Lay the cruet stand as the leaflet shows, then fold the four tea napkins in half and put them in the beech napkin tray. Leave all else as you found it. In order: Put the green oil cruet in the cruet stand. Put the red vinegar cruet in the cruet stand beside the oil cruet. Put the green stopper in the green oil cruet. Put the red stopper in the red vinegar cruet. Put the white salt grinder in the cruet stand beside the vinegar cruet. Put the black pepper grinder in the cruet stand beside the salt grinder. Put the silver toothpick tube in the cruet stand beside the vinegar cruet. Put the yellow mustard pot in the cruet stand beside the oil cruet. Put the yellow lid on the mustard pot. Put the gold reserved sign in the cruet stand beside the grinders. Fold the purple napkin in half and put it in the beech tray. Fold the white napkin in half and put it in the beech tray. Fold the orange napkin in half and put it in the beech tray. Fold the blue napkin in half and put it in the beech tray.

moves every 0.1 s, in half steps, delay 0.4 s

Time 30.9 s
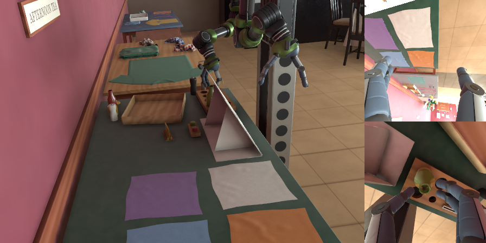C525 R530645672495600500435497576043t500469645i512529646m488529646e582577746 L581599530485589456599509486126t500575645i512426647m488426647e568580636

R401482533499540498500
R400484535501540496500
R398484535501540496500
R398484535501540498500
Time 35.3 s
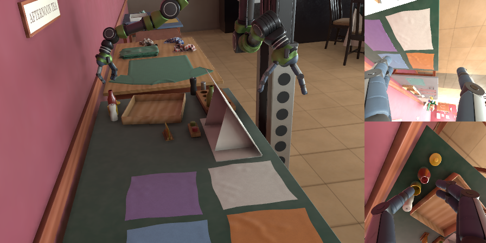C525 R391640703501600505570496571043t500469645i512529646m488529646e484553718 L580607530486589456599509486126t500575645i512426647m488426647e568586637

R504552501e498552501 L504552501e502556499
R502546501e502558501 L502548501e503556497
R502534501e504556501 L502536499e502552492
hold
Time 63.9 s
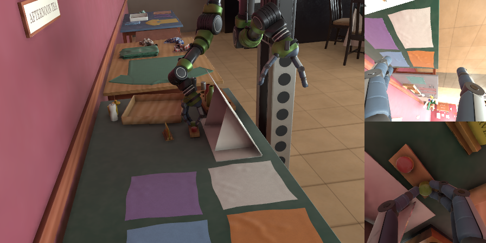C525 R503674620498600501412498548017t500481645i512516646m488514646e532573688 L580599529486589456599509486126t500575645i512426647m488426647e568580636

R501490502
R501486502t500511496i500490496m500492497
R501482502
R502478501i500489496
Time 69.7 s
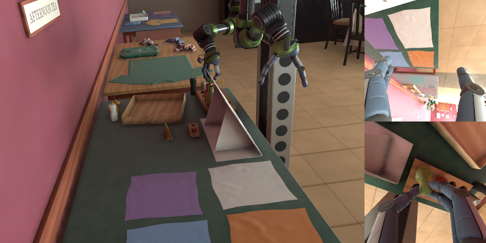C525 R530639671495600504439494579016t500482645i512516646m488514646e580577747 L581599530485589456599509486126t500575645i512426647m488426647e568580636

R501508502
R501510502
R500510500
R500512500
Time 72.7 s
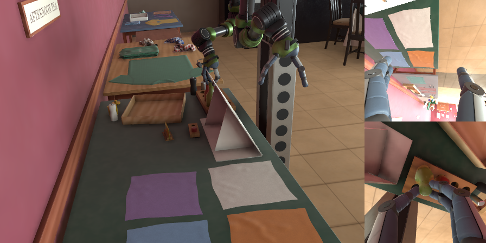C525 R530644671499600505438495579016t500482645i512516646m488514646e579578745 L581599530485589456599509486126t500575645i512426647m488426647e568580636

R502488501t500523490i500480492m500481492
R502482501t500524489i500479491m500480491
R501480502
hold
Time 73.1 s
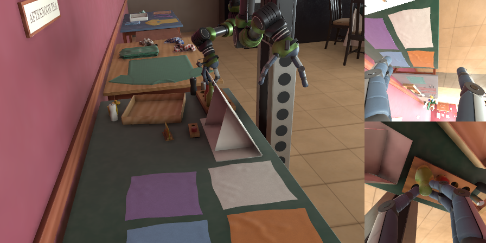C525 R530643671499600505438495579016t500482645i512516646m488514646e579578745 L581599530485589456599509486126t500575645i512426647m488426647e568580636

hold
R500500500
R500506500
R500510500
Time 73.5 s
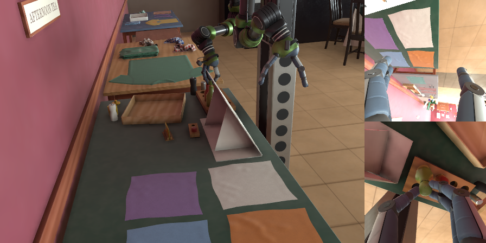C525 R530641671499600505438495579015t500482644i512516646m488514646e579578745 L581599530485589456599509486126t500575645i512426647m488426647e568580636

R500514500
R502514501
R502516501
R502514501
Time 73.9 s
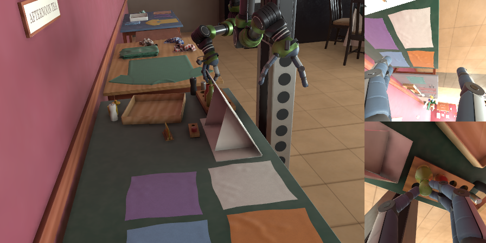C525 R530641671499600505439495579015t500482644i512516646m488514646e579578745 L581599530485589456599509486126t500575645i512426647m488426647e568580636

R500512500
R500508500
R500508500
R500508500
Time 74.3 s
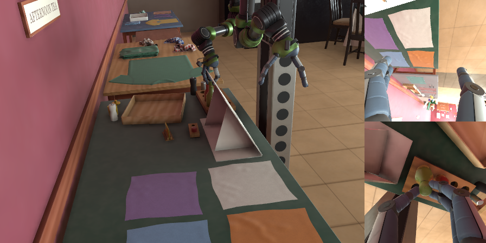C525 R530643671499600505438495579015t500482644i512516646m488514646e579578745 L581599530485589456599509486126t500575645i512426647m488426647e568580636

R502508501
R501510502
R501512502
R499514502
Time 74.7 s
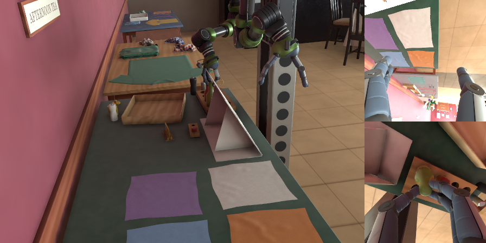C525 R530644671499600505438495579015t500482644i512516646m488514646e579578745 L581599530485589456599509486126t500575645i512426647m488426647e568580636

hold
hold
R501514502500500500500
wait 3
R499510502
R499506502
R499502502
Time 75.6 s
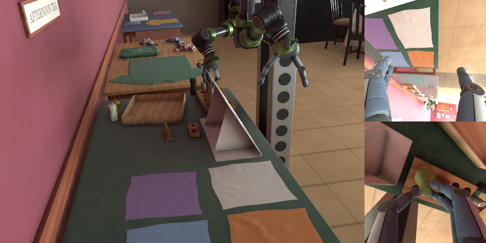C525 R530645671498600505439495579015t500482644i512516646m488514646e579578745 L581599530485589456599509486126t500575645i512426647m488426647e568580636

R501498502
R501496502
R502494501
R500494500t500524488
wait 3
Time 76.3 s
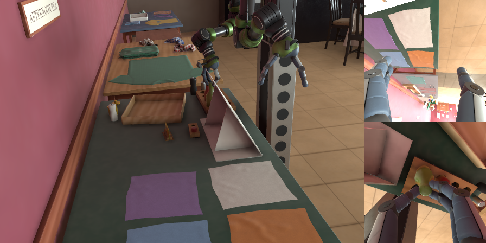C525 R530644671499600505439495579015t500482644i512516646m488514646e579578745 L581599530485589456599509486126t500575645i512426647m488426647e568580636

R502502501
R502504501
R502506501
R500506500
hold
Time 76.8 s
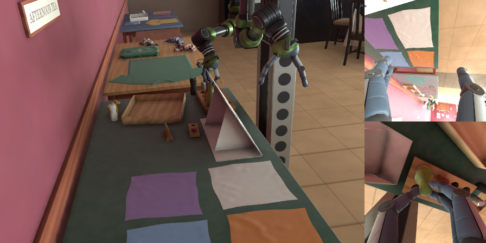C525 R530644671499600505439495579015t500482644i512516646m488514646e579578745 L581599530485589456599509486126t500575645i512426647m488426647e568580636

hold
hold
Rt500513495i500489496m500490496
Rt500499500i500499500m500499500
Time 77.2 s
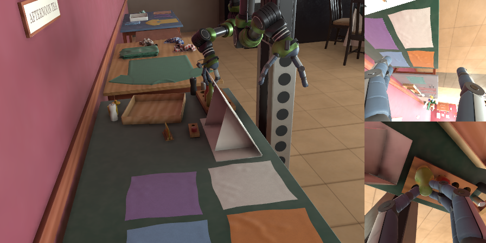C525 R530645671499600505439495579015t500482644i512516646m488514646e579578745 L581599530485589456599509486126t500575645i512426647m488426647e568580636

Rt500499500i500501500m500501500
Rt500498500i500503500m500503500
Rt500497500i500504500m500504500
Rt500492500i500510500m500511500
Rt500490501i500509500m500512500
Rt500495501m500508500
hold
Ri500501500
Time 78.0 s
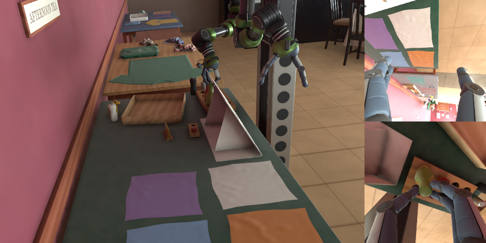C525 R530645671499600505439495579022t500479644i512519646m488517646e579578745 L581599530485589456599509486126t500575645i512426647m488426647e568580636

hold
hold
R501482502t500499500m500501500
R499462504
R481448507498504499500
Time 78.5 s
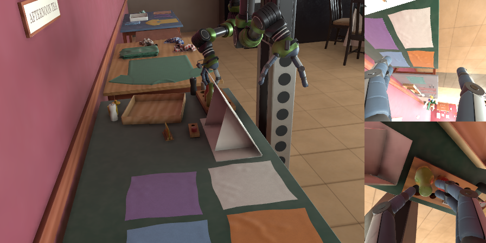C525 R530645671499600505439495579038t500472645i512528646m488527646e579578745 L581599530485589456599509486126t500575645i512426647m488426647e568580636

R458446508498506499500
R426462510498510499500
R401480510496514499500
R386494512496516499500
R380500510496516499500
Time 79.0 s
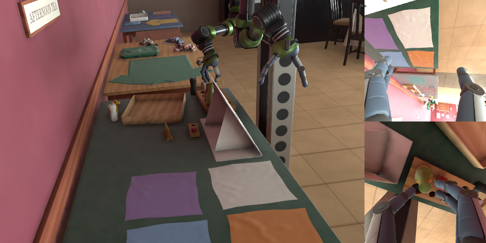C525 R529639672499600505439496579040t500471645i512528646m488528646e579578744 L581599530485589456599509486126t500575645i512426647m488426647e568580636

R384504505496516499500
R391508495496516501500
R409514475498512501500
R426520453498508501500
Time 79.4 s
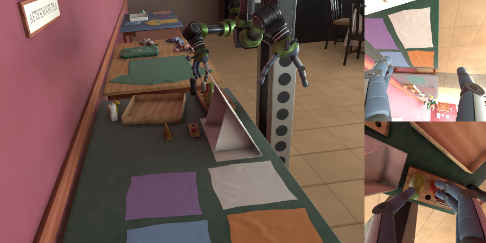C525 R516636673500600503444498583040t500471645i512528646m488528646e577580736 L581599530485589456599509486126t500575645i512426647m488426647e568580636

R449526426
R463532406
R473536392499502502500
R479538387
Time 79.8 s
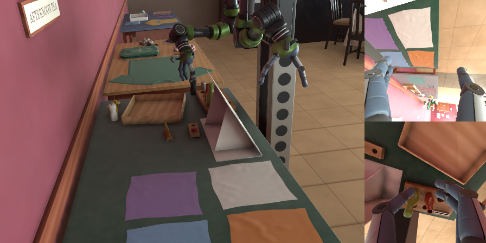C525 R497638672501600500452500588040t500471645i512528646m488528646e564583725 L580599530485589456599509486126t500575645i512426647m488426647e568580636

R481538386
R483538387
R489538388
R499538391
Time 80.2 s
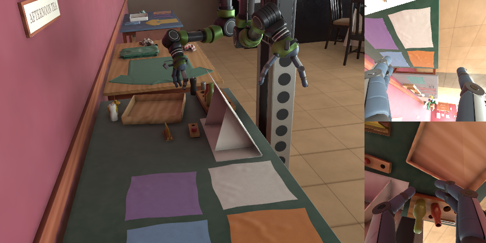C525 R490643657500600500453500588040t500471645i512528646m488528646e553583719 L580599530486589456599509486126t500575645i512426647m488426647e568580636

R515542394500500500500
R530544398
R545546403
R557546406499500502500
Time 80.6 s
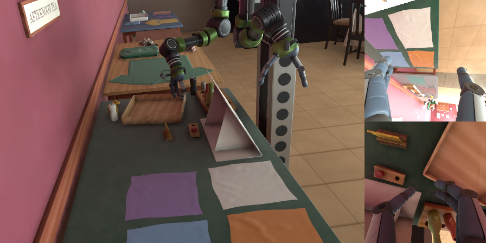C525 R488649639500600501453500588040t500471645i512528646m488528646e543581709 L580599529486589456599509486126t500575645i512426647m488426647e568580636

R563548408
R564548410499500502500
R554540422499500502500
R543530440
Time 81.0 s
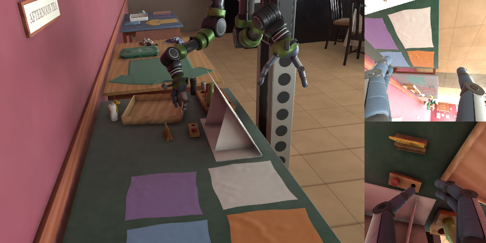C525 R492657622501600501453499589040t500471645i512528646m488528646e538578699 L580599529486589456599509486126t500575645i512426647m488426647e568580636

R527518464
R515508484
hold
hold
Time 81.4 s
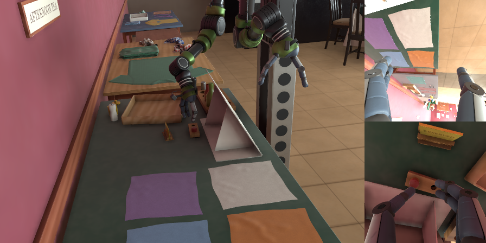C525 R500663610500600502453498588040t500471645i512528646m488528646e537575691 L580599529486589456599509486126t500575645i512426647m488426647e568580636

R501498502500500500500
hold
R502506501t500502500i500499500
R502520501t500508498i500494499m500495499
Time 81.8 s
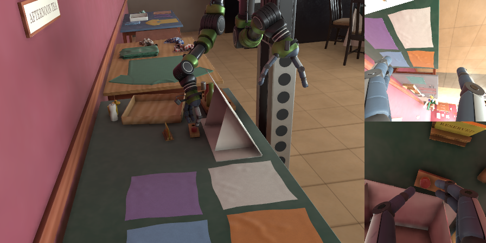C525 R504666605499600502453498588040t500471645i512528646m488528646e536573687 L580599529486589456599509486126t500575645i512426647m488426647e568580636

R502532501t500503500i500498500m500499500
R501536502t500509498i500493499m500493499
R503534503t500497501i500502501m500500501
R501526502m500501501
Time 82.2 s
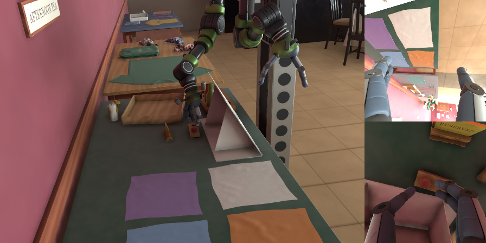C525 R504666605499600502453498588039t500472645i512527646m488528646e536573686 L580599529486589456599509486126t500575645i512426647m488426647e568580636

R503518503
hold
hold
hold
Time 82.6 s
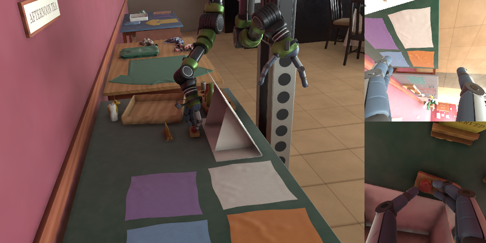C525 R504672605499600502453498588030t500477645i512524646m488524646e534571682 L580599529486589456599509486126t500575645i512426647m488426647e568580636

hold
hold
Rt500504500i500495500m500496500
Rt500505500i500494500m500495500
